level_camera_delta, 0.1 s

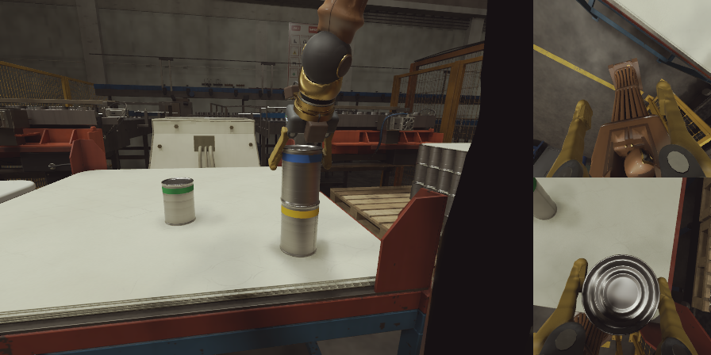R 72 93 512, -7 85 53, 99 0 14, 100. L -245 -68 141, 0 100 0, 59 0 81, 100. Camera 308, 0 24 97, 100 -1 0

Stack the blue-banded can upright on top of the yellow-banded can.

R503483488500501500500 L500500500500500500500
